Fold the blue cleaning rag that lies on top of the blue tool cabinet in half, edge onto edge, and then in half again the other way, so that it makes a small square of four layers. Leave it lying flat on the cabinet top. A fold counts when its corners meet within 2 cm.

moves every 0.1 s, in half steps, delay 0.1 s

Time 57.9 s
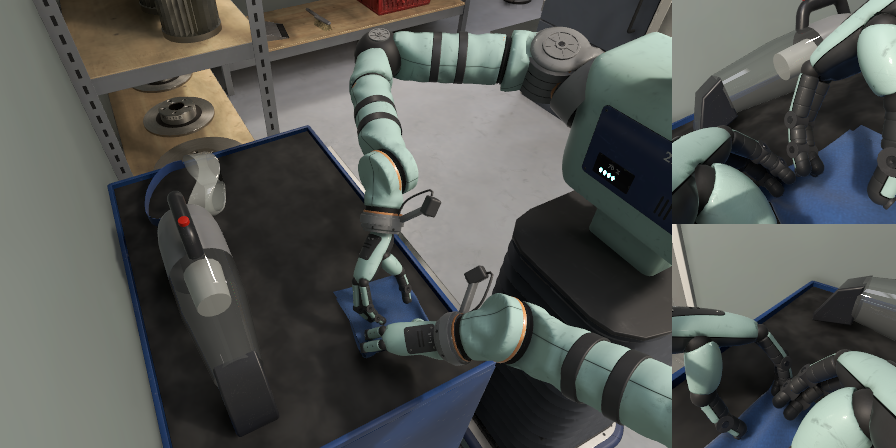C546 R515644351543580459420514442039t513514605i518565605m504565605e516595457 L513650343481586547597511519038t514486604i518435606m503435605e593588278

R500510503
R495510509 Lt496500501
R492510515
R490506518
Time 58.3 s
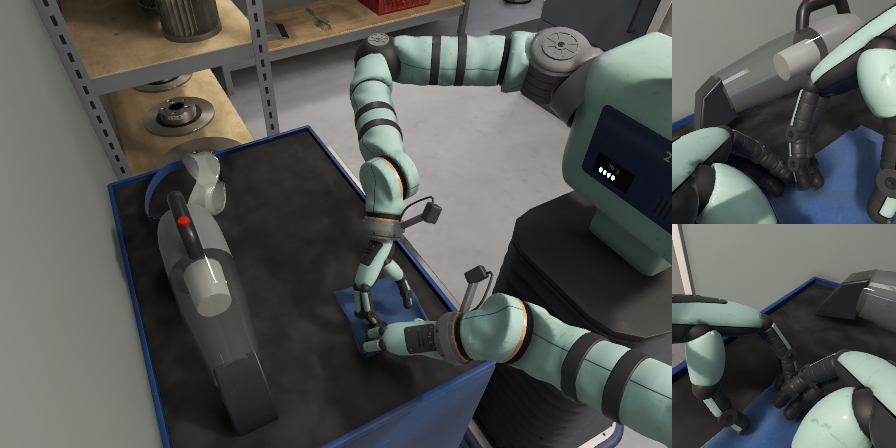C546 R515646351543580459420514442039t513514605i518565605m504565605e515597456 L513650343481586547597511520038t514486605i518435606m503435605e593588278

R487504518 L501504501t496500500m500500501
R486502519
R483500522
R483500522 Lt496501499
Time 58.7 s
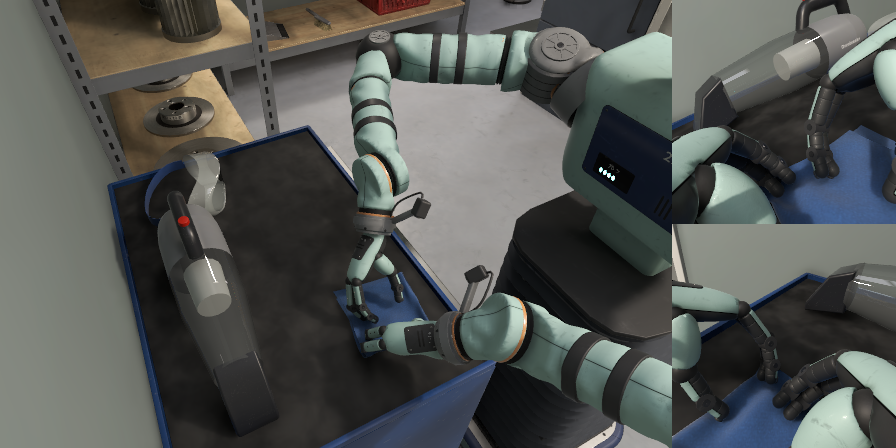C546 R512648356543580459420514442039t513514605i518565605m504565605e516597460 L513650343481586547597511519038t513485605i518435606m503435606e593587278

R483498522
R483498522
R483498519 Lt496501500
R485498516 Lm500499500
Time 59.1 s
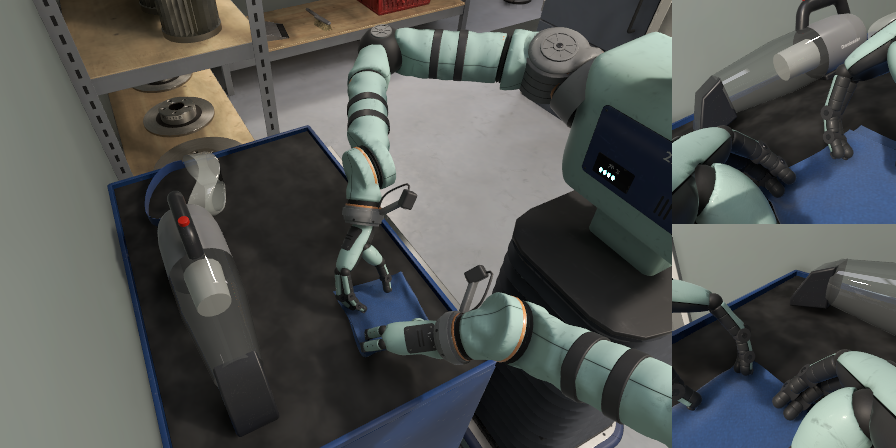C546 R508648361543580459420514442039t513514605i518565605m504565605e517597464 L513650343481586547597511520038t513486604i518435606m503436606e593588278

R490496515
R494490516 Lt496501500
R497482519
R496474531 Lt495501500
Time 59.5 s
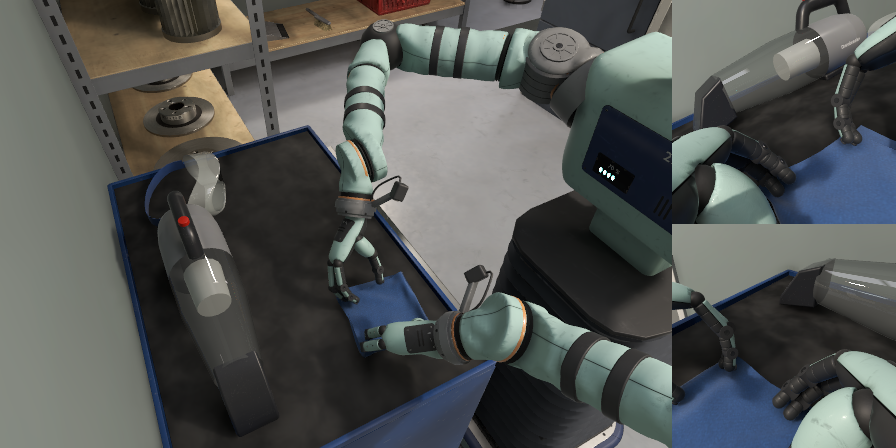C546 R505647364543580459420514442039t513514605i518565605m504565605e518596467 L513650343481586547597511520038t513486604i518435606m504435605e593588278

R496468544
R496468553
R499474552
R502482540
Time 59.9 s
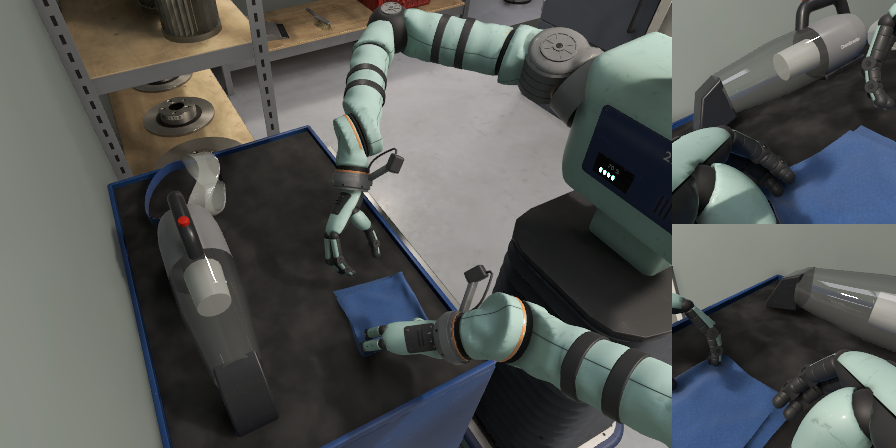C546 R504641374543580459420513442039t513514605i518565605m504565605e522591476 L513650343481586547597511520038t513486604i518435606m504435605e593587278

R503488524
R502494510
hold
hold
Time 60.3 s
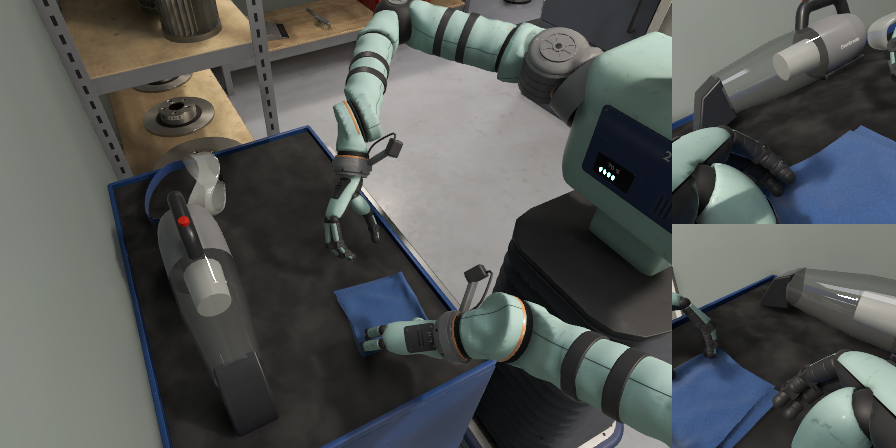C546 R504639379543580459420514442039t513514605i518565605m504565605e525589481 L513650343481586547598511520038t513486604i518435606m504435605e593587278

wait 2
L501496499494500498500
L503486497488500495500
L504480493484502494500t497501500e490452518
Re500494497 L508478488481502494500t501500500e493444517
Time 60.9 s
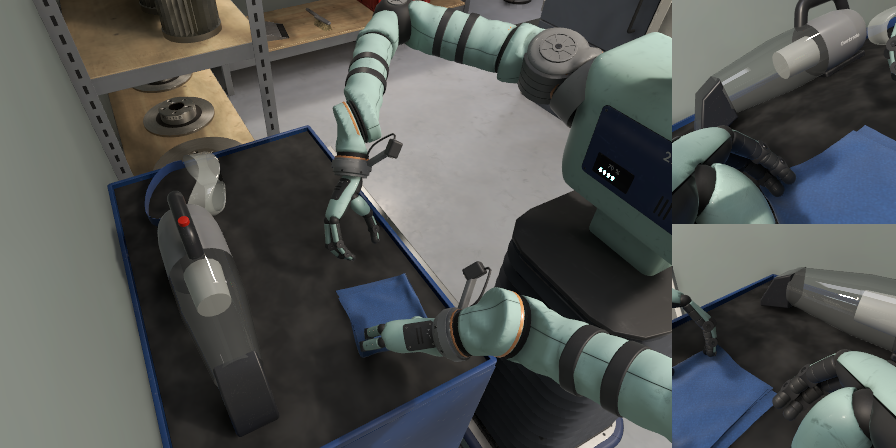C546 R504639379543580459420514442039t513514605i518565605m504565605e525589481 L513649342483589543598509519039t509486604i518435606m503435606e592584279

L509482487486500495500t503500500m500501500
L509490487488500495500t504499500
R503498500
L503498497
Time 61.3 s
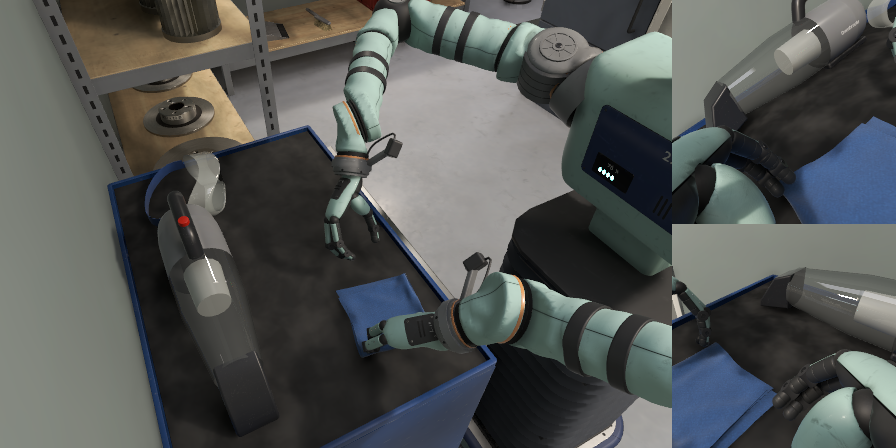C546 R504639379543580459420514442039t513514605i518565605m504565605e525588481 L514646339487593533598507518039t511486604i518435606m503435606e591575282

hold
hold
R501496499499496501500t500503500i500497500m500497500
R501494496499492504500t500509500i500492500m500491500
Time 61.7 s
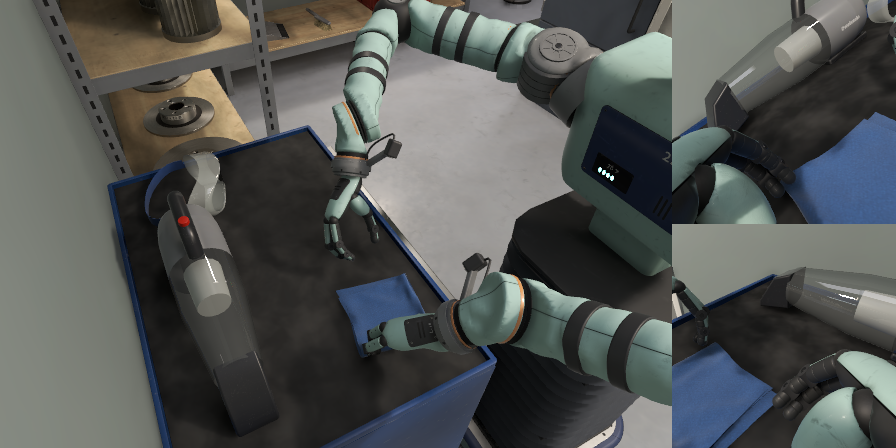C546 R504639379543580459420514442039t513514605i518565605m504565605e525588481 L514646339488594533598507517038t513486604i518435606m503436606e591575282

R499494492499484510500t500512500i500488500m500488500
R496494486500476516500t500506500i500493500m500494500
R493494483498472517500t500505499i500497499m500498499
R495496482497470519500t500501500i500498500m500497500
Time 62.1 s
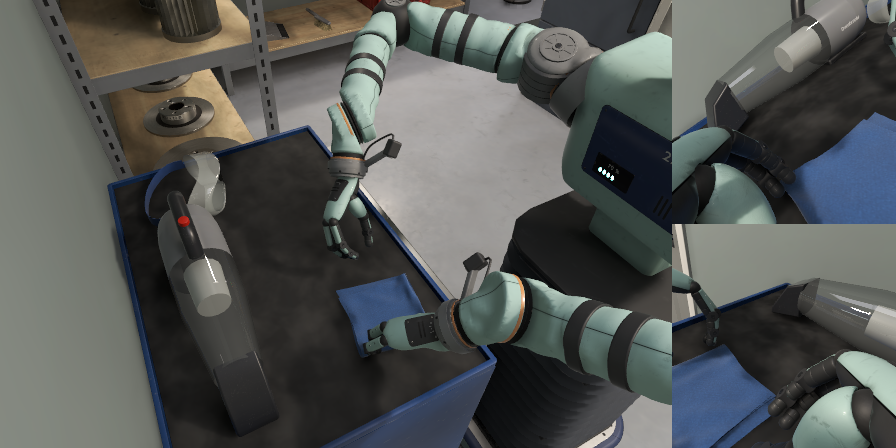C546 R503639377542583463427508432020t513523605i518555605m504555606e524589479 L514646339488594533598507517038t513486604i518435606m503436606e591575282

R496498480498468520500t500503500i500497500
R497500482498468520500t500499500i500501500m499500500
R496500483498470520500t500505499i500497499m500498499
R496502483498470520500t500502500i500498500m500499500
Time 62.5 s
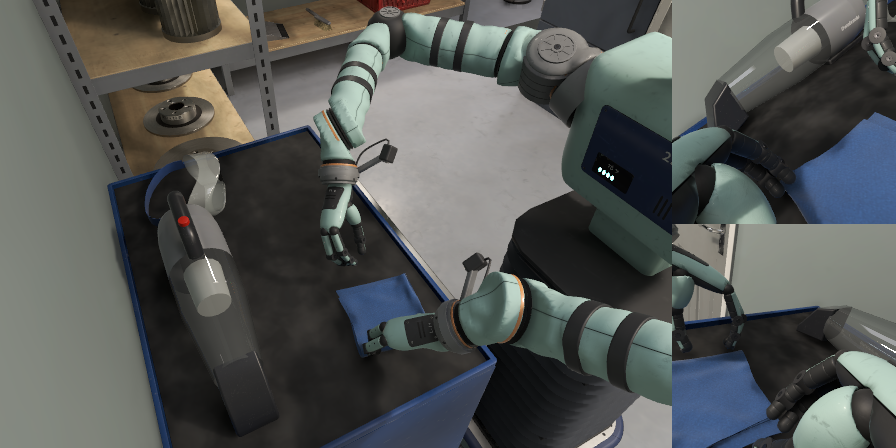C546 R501639374538588472445497417016t513525604i518553605m504553605e522594475 L514646339488594533598507517038t513486604i518435606m503436606e591575282

R497504482498468520500t500502500i500499500
R499504483497468519500t500505499i500497500m500498500
R499504483497470519500t499500500i500500501m500499500
R499504483498470520500t500502500i500499500
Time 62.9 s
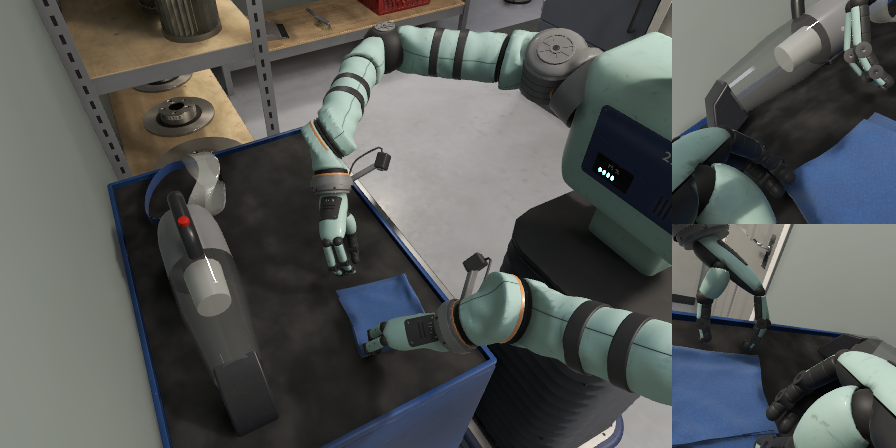C546 R500640370531593479467489406012t513528604i518552605m504552605e519598470 L514646339488594533598507517038t513486604i518435606m503436606e591575282

R500506484498468520500t500498501i500501500
R501508487500468518500
R501510487498468520500
R501510487498470520500
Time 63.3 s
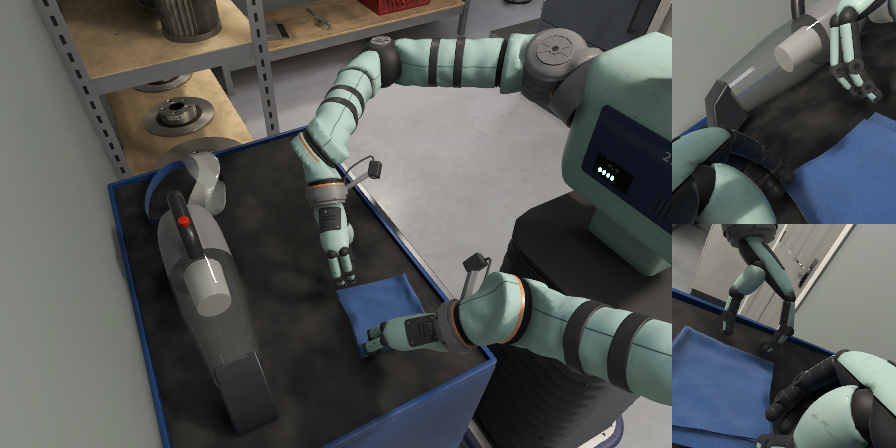C546 R499643367521596484492485401011t513528605i518551605m504551605e518603464 L514646339488594533598507517038t513486604i518435606m503436606e591575282

R501510487498470520500
R501510490500470518500
R502510494500474516500
R503508497499480513500
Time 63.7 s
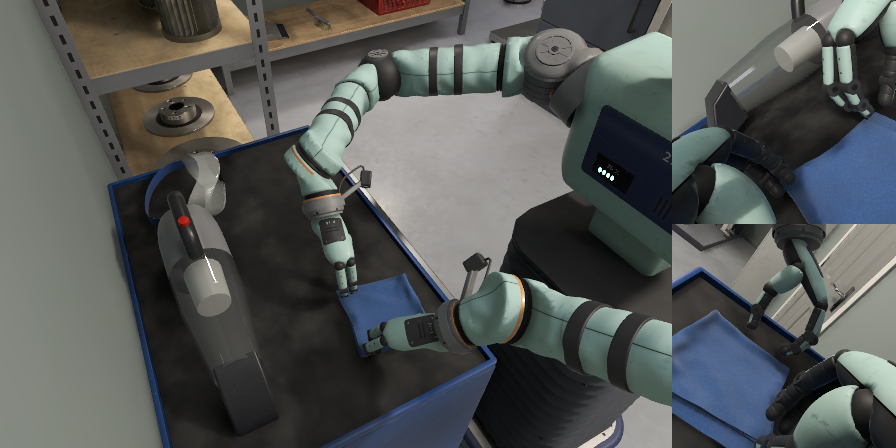C546 R498646364511599487518485403012t513527605i518552605m504551605e517607459 L514646339488594533598507517038t513486604i518435606m503436606e591575282

R504506498499486510500
R503504500499492504500
R503506500500496503500
R503510500
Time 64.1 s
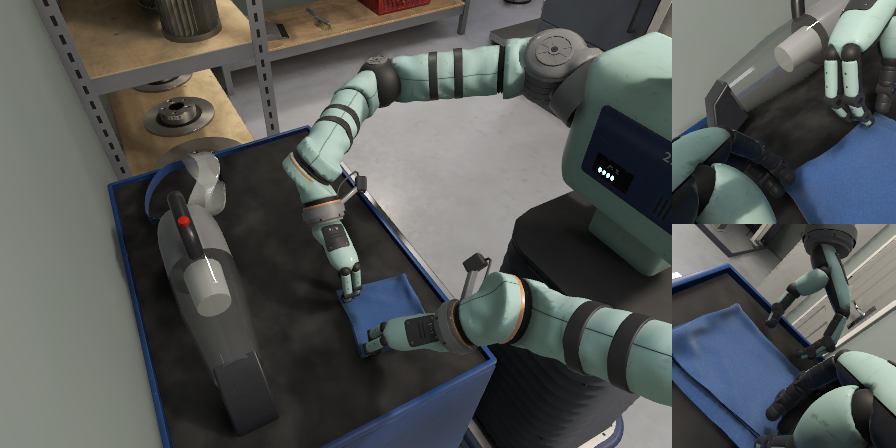C546 R498648364505599487530486406012t513527605i518552605m504551605e517608457 L514646339488594533598507517038t513486604i518435606m503436606e591575282

R503510500
R501508501
hold
hold
